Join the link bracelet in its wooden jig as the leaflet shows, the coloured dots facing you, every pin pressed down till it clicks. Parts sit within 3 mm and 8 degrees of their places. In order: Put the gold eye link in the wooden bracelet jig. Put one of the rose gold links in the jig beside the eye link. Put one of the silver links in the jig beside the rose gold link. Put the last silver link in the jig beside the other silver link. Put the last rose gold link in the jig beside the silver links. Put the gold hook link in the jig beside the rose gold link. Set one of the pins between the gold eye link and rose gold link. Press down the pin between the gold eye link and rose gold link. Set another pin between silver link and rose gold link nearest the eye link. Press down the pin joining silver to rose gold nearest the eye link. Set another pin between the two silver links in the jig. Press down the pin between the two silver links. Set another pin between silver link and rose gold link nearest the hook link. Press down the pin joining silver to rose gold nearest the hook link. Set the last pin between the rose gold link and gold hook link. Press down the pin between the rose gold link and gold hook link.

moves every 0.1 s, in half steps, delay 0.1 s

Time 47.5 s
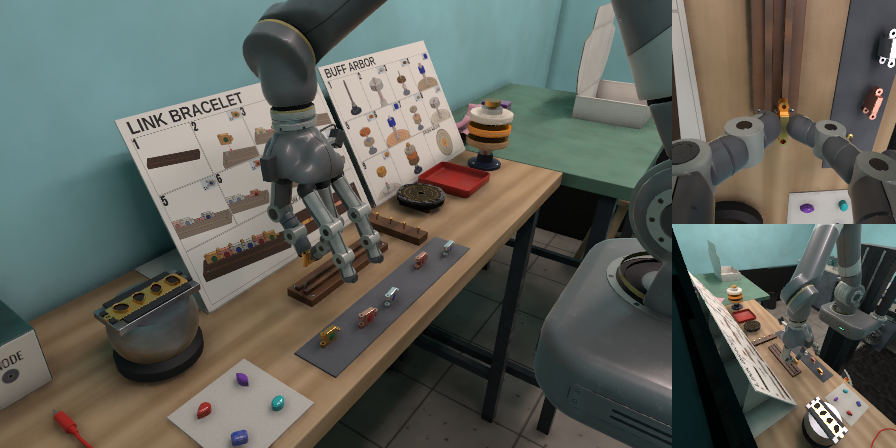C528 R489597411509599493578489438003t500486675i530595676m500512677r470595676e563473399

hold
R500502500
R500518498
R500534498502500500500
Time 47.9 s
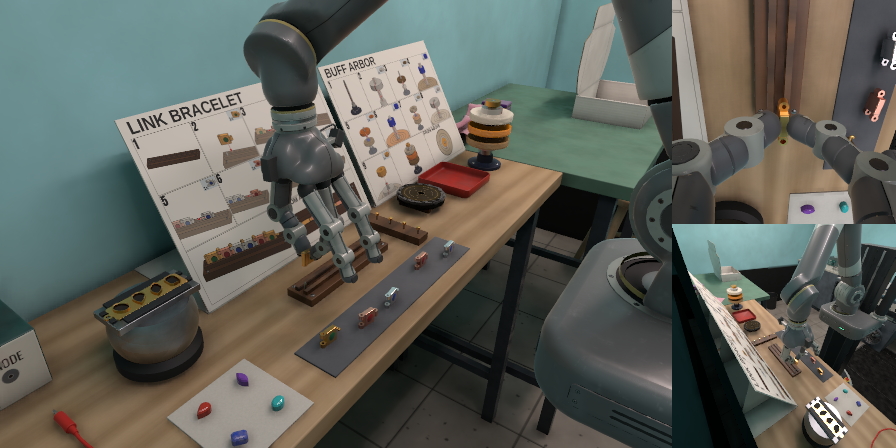C528 R489597411508599494578490438003t500486675i530595676m500512677r470595676e563473399

R500534498
R500524500
R500516500
R500514500
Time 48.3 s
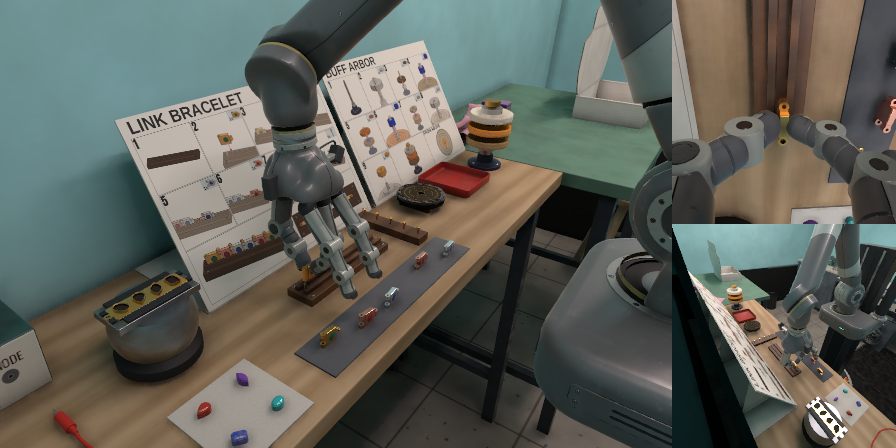C528 R489604411508600494578490438003t500486675i530595676m500512677r470595676e560475401

R500516500
R500518500
R500512500
hold
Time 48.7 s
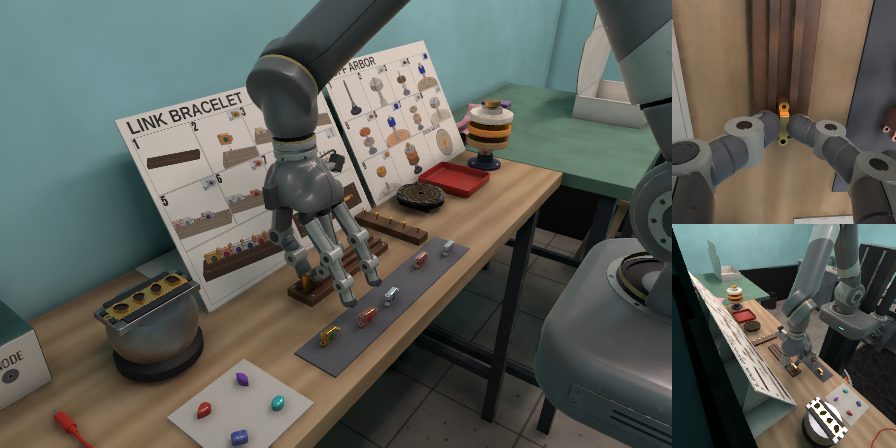C528 R489608411508600494578490438003t500486675i530595676m500512677r470595676e559477403

hold
Rt500505498m500491497
Rt500502499m500497499
Rt500499500m500501500
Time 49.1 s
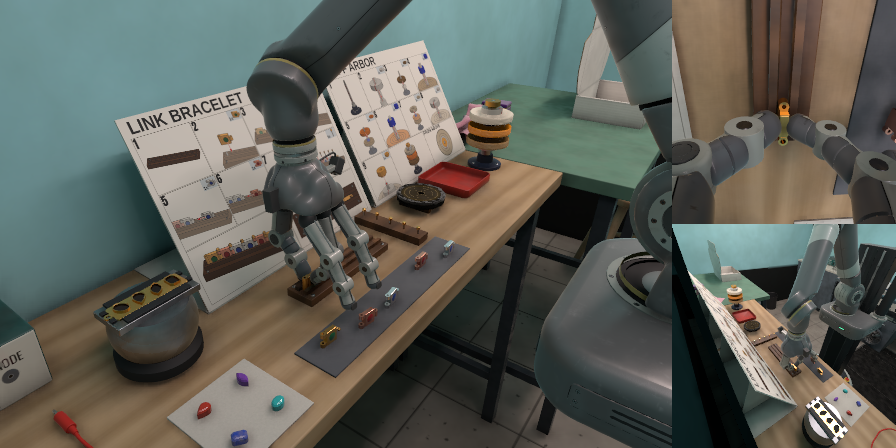C528 R489608411508600494578490438003t500486675i530595676m500512677r470595676e559477403

Rt500498500m500502500
Rt500497500m500503500
Rt500496500m500504500
Rt500495500i500514492m500505500r500515492
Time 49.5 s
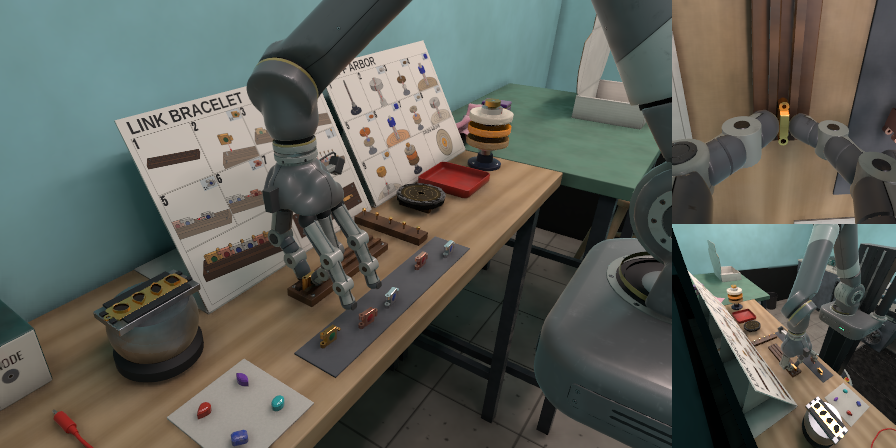C528 R489608411508600494578490438007t500484675i530595676m500514678r470595676e559477403

Rt500495500i500520489m500505500r500519489
Ri500520488r500522486
Ri500515489r500515489
R500496500i500510492r500511492
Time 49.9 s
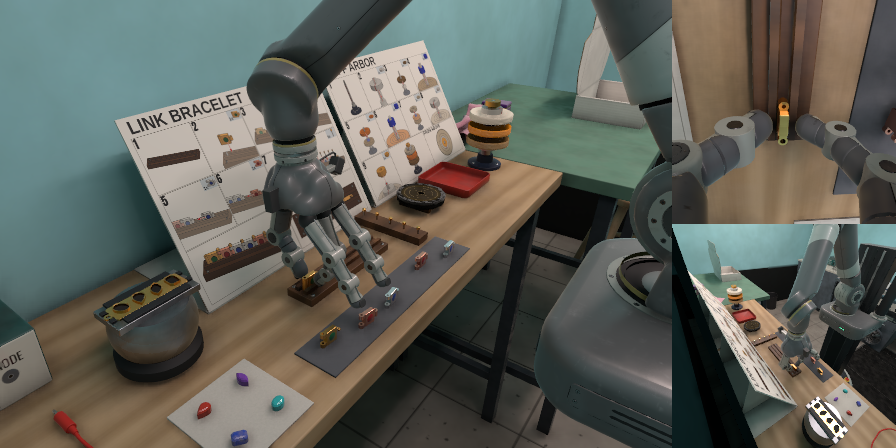C528 R489608411508600494578490438018t500478675i530613666m500520678r470613666e559477403

R500482500i500507494r500506495
R502466498r500504497
R514466487500502500500i500502498
R529474475500506500500
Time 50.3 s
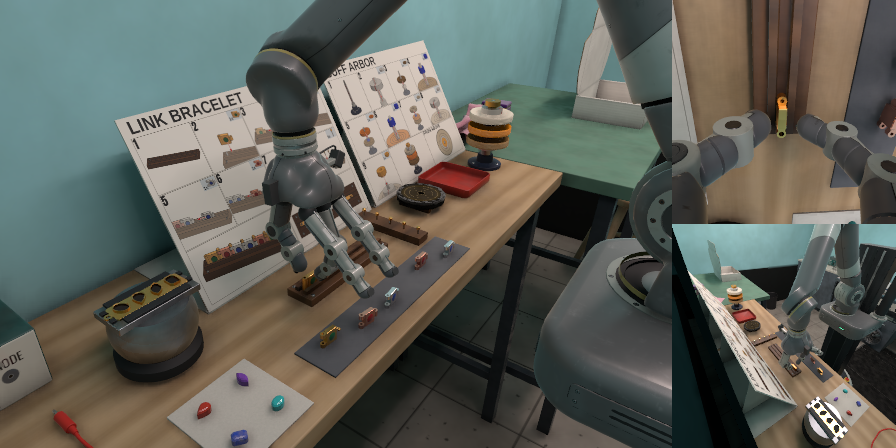C528 R489604411508600495578490438020t500477675i530623658m500520678r470624658e561475401

R545486461498510500500
R558496448498512498500
R563502443498512498500
R561506445498510500500
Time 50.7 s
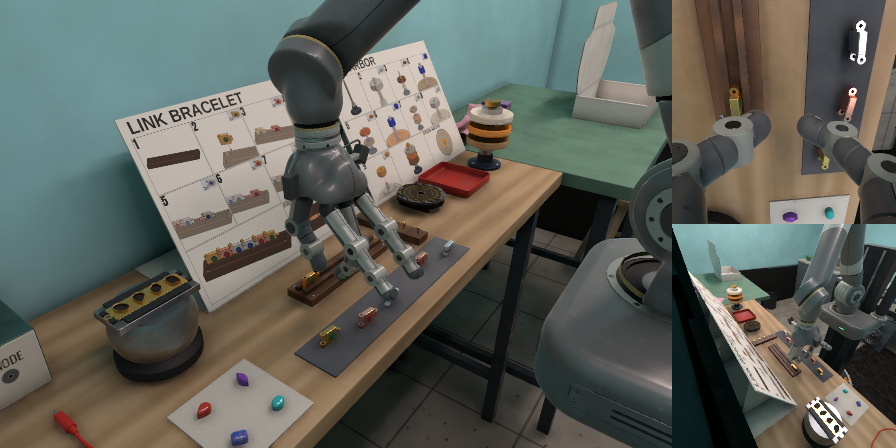C528 R498601402508599494574490433020t500477675i530624657m500520678r470625657e568469393

R549512455498508500500
R534516468498506500500
R516512484
R506504497500502498500
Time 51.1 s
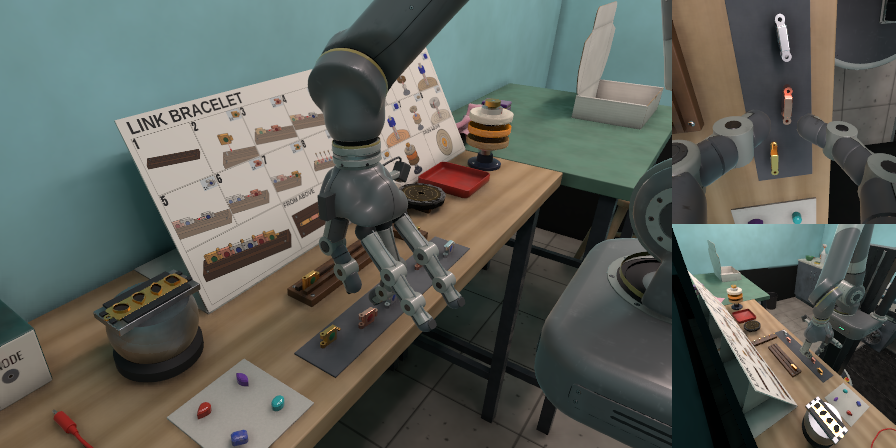C528 R509603392507599492569490428020t500477675i530624657m500520678r470625657e574466384

hold
hold
R498522500
R498540500
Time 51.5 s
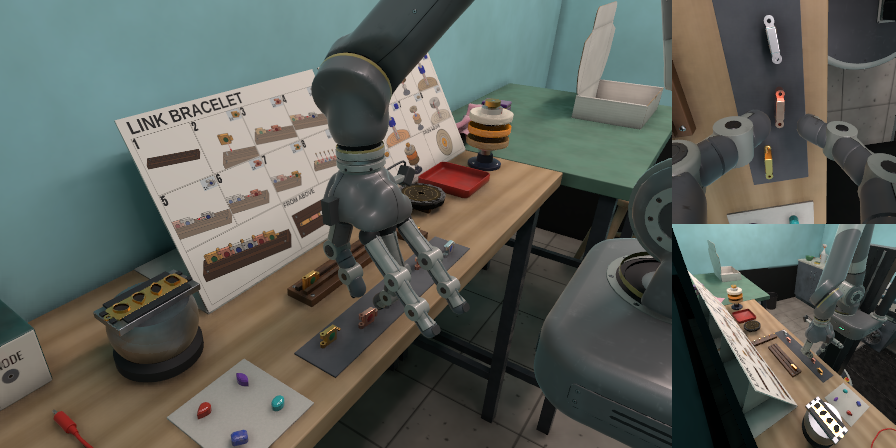C528 R510604392508599493568489428020t500477675i530624657m500520678r470625657e574466384

R500536500
R502518500
R502506498500498502500
hold
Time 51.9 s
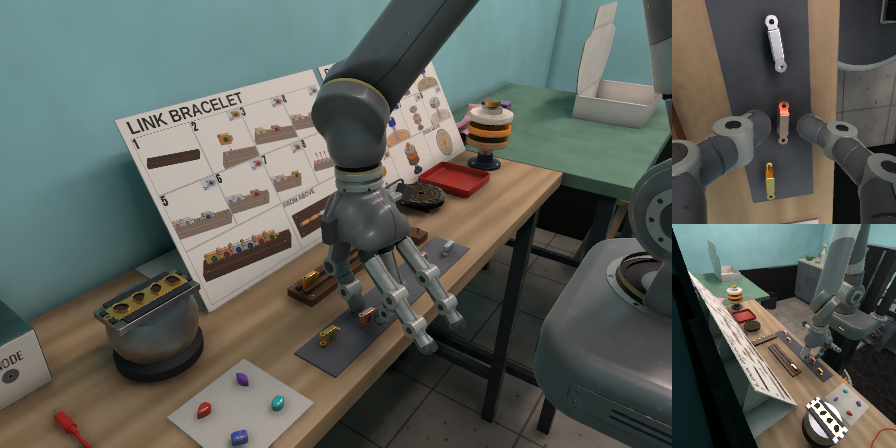C528 R510610392508599492568489428020t500477675i530624657m500520678r470625657e570468389

hold
Rt500503500m500496500
Rt500504500
Rm500496500
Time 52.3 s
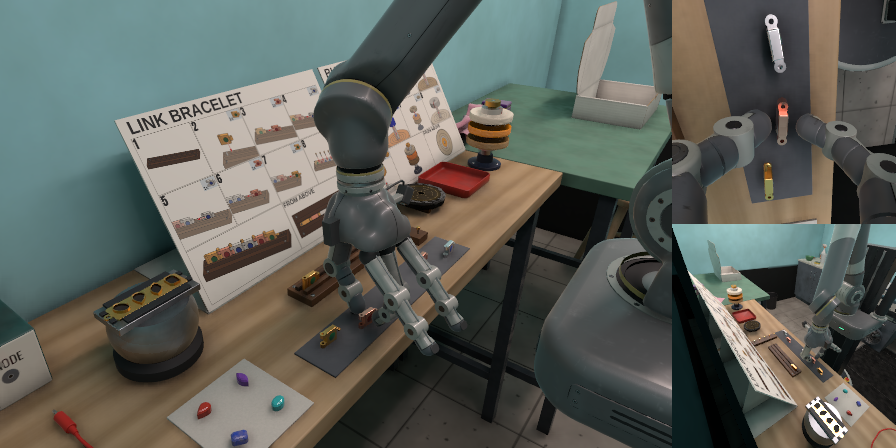C528 R510611392507599492569489428019t500478675i530624657m500520678r470625657e570468389

Rt500504500m500495500
Rt500504500
Rm500495500
Rt500504500m500495500
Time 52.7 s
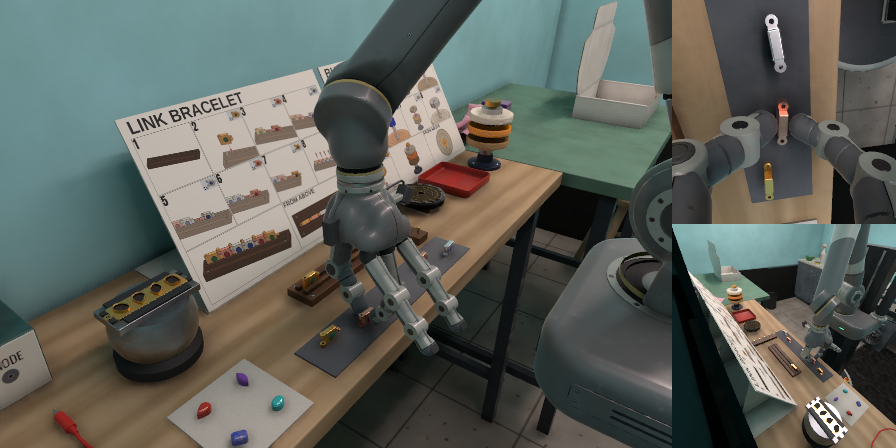C528 R510611392507599492569489428007t500483675i530624657m500514678r470625657e570468389

Rt500501500m500499500
Rt500502499i500499501m500496498r500499501
Rt500505498i500494505m500491496r500496504
R500496500t500507497i500493506m500487494r500492507
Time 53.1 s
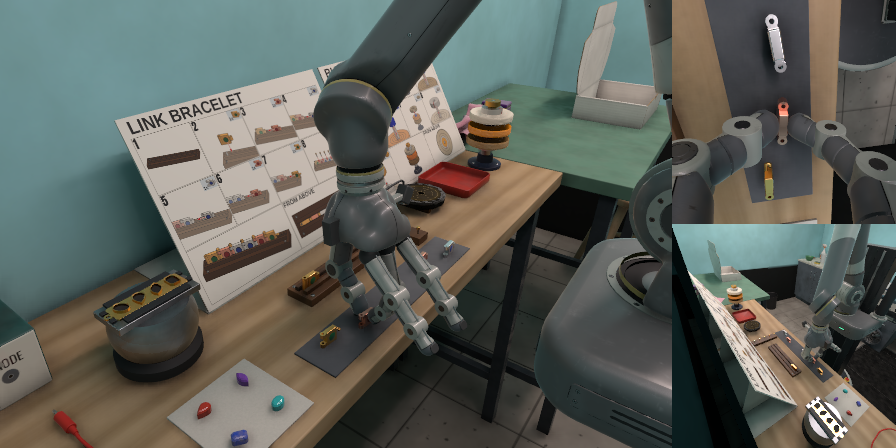C528 R510611392507599492569489428005t500484676i530624657m500513678r470625657e570468389

R500478500t500507497i500492506m500488495r500491507
R498460504t500508497i500492506m500488495r500492507
R490454517500498500500i500492506r500492506
R482458536500496498500i500492505r500492505
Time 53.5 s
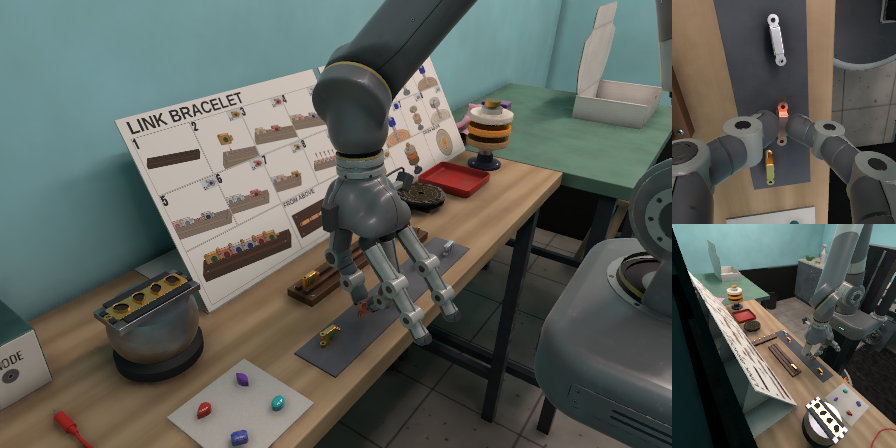C528 R509606392507599493569490429003t500485675i530615664m500511677r470615665e573466386

R469474559500492498500i500492505r500492505
R459492574500490500500i500492505
R454502581498488500500i500492505r500493504
R457502578500488500500i500492504
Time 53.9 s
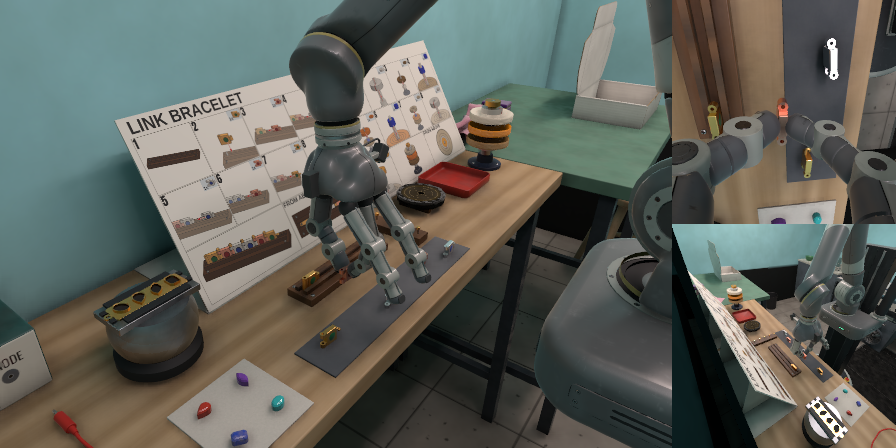C528 R502600406508599493574489433003t500485675i530604672m500511677r470606671e571468391

R465506562502492500500i500493503r500495503e478526550
R475508543502494500500e489522545
R487506523i500497502r500498501
R497502508
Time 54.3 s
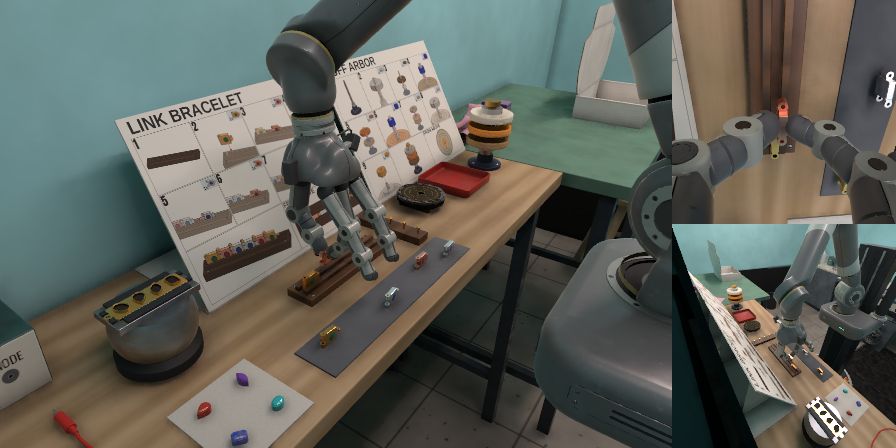C528 R495601419509599493578489438003t500485675i530596675m500511677r470600675e566474403

hold
hold
R500516498502500502500
R502532496504500504500
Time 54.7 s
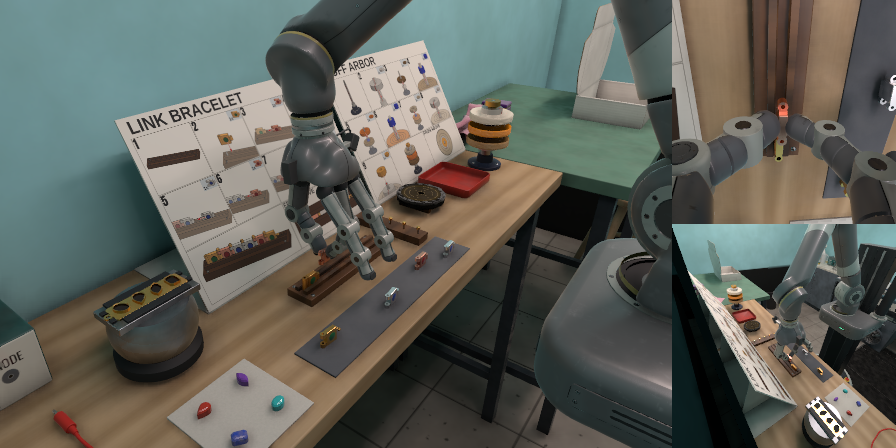C528 R495602419508599494578490438003t500485675i530595677m500511677r470599675e566474404

R502530496
R500518500r500499500
R498512498
R496506496
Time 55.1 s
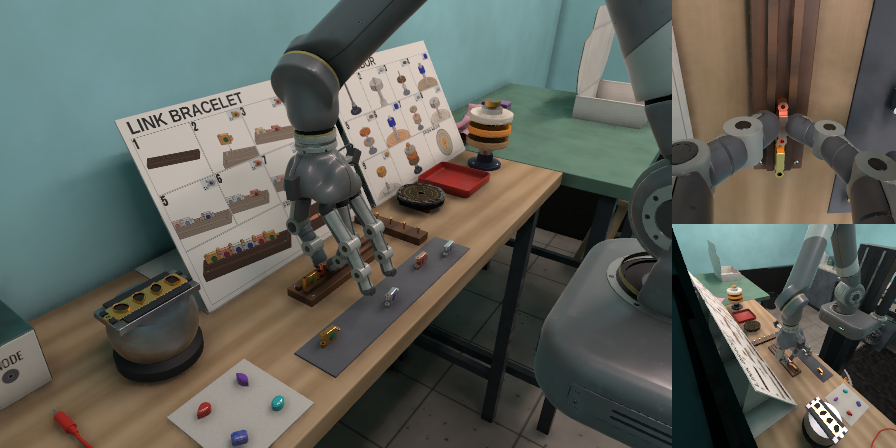C528 R495608418507600495578492438003t500485675i530595677m500511677r470598675e565475405

R495502491r500497501
R493500489
R493500491
R494500495
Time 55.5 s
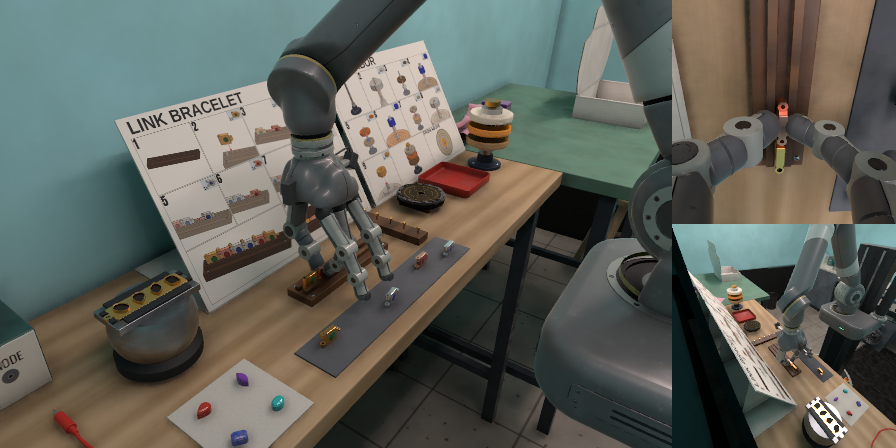C528 R494608416507600495578492438003t500485675i530595677m500511677r470595676e563476405

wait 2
Rt500504499m500494498
Rt500499500m500499500
Rt500498500m500501500
Rt500497500m500503500
Rt500496500m500504500
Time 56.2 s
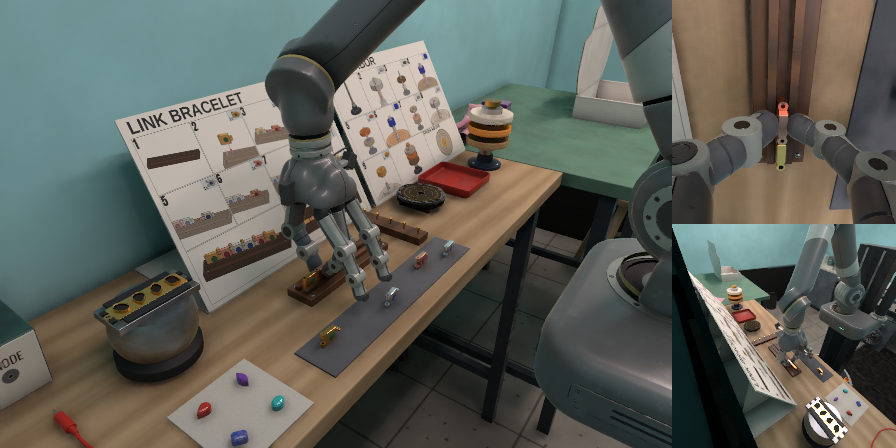C528 R493608416507600495578492438005t500484675i530595677m500512678r470595676e563476405

Rt500495500i500508496m500507500r500508496
Ri500517491r500519490
Ri500521487r500520488
Ri500518487m500502500r500516489
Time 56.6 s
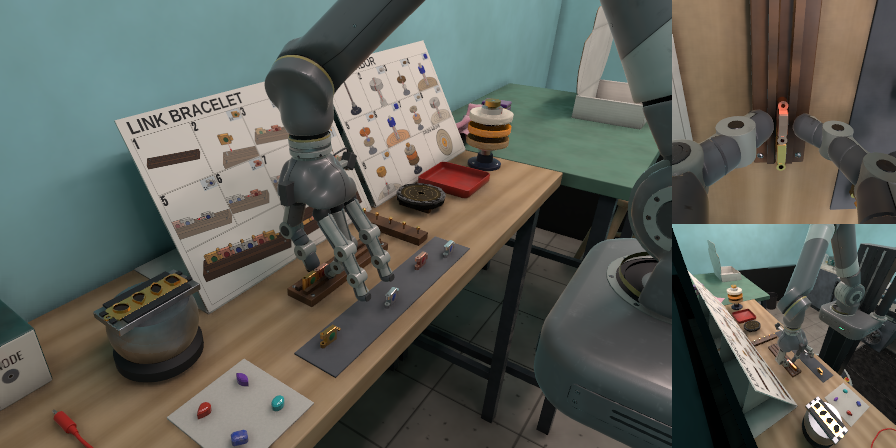C528 R493608416507600495578492438016t500479675i530603673m500518678r470604672e563476405

Rr500511492
R500490500i500508493r500509493
R500472500i500508493
R511464495500498500500r500502498
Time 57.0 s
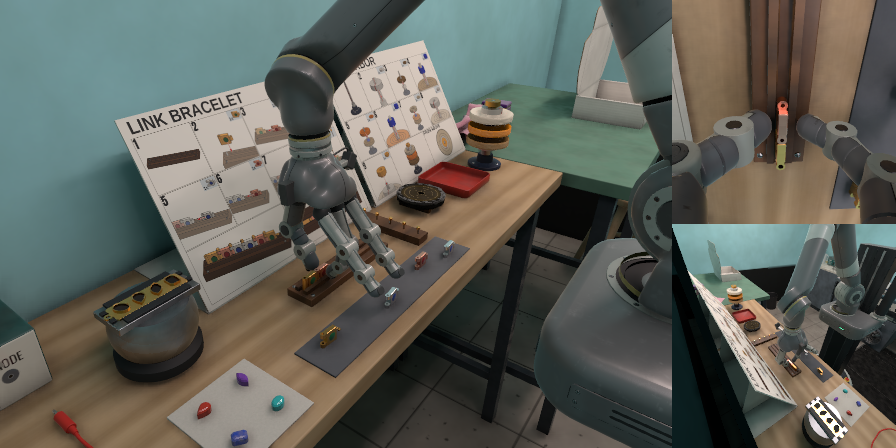C528 R493607416507600495578492438019t500478675i530616664m500520678r470622659e563476405

R526470487i500507494
R545480477498496498500i500506495r500502498
R564490471498492498500e546476471
R570498466498492500500e555480480
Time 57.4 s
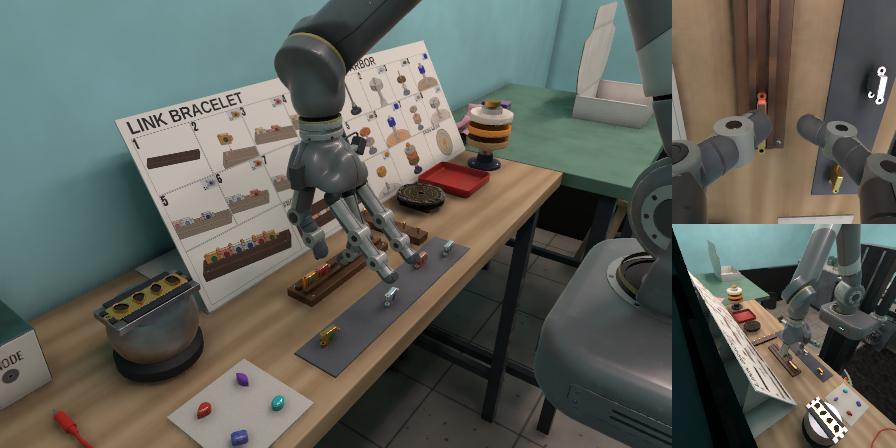C528 R499601413507600495579491440019t500478675i530621660m500520678r470622660e569471399

R570504468498494498500e552484486
R564508471498494498500i500501499e544488489
R553514474498494498500e533492494
R540516481e519496496
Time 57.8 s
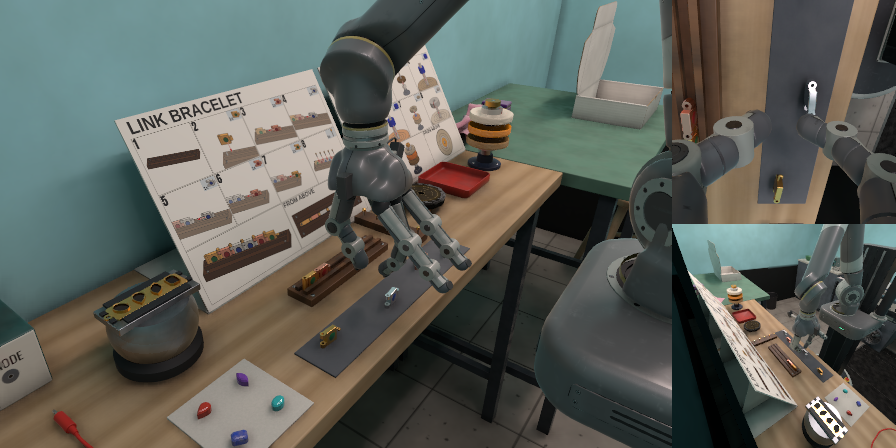C528 R514602406508600495582490444019t500478675i530624657m500520678r470623659e581467394

R521510490498498498500
hold
hold
hold
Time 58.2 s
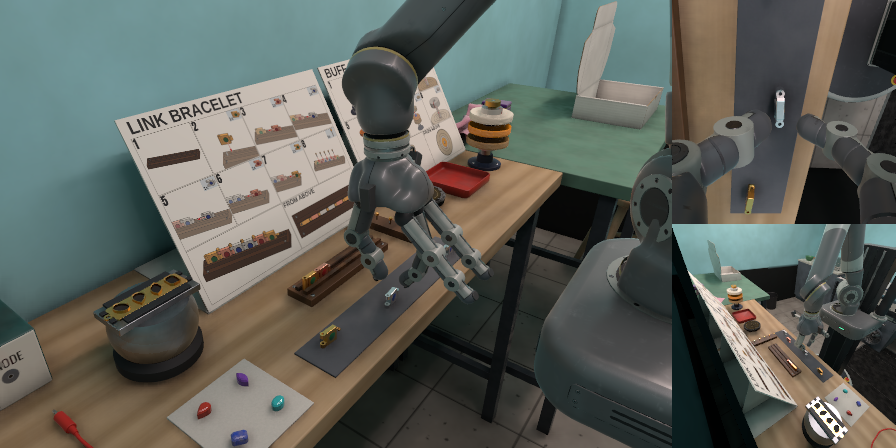C528 R519604404509599494583490446019t500478675i530623658m500520678r470623659e583467393

R500522500e495512530
R500540500e490522555
R500534500e491518543
R498518500
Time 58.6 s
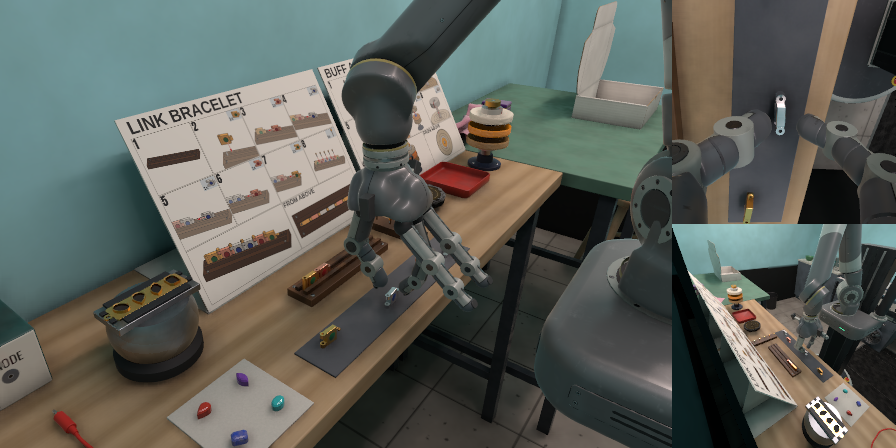C528 R519608403509599494583489446019t500478675i530623658m500520678r470623659e582469400

R500508498
hold
hold
R500498500
